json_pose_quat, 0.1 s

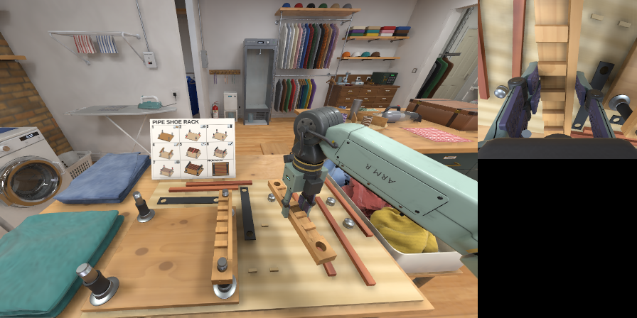R 485 -273 155, 1 0 -100, 7 100 0, 43. Base. Camera 241 -28 510, 81 -26 -52, -31 -95 0
{"arm": {"position": [0.485, -0.273, 0.155], "rotation": [0.003, 0.033, 0.999, -0.001], "gripper": 0.043}, "base": [0.000, 0.000, 0.000]}

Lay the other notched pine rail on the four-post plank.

{"arm": {"position": [0.495, -0.230, 0.181], "rotation": [-0.002, 0.042, 0.999, 0.000], "gripper": 0.034}}
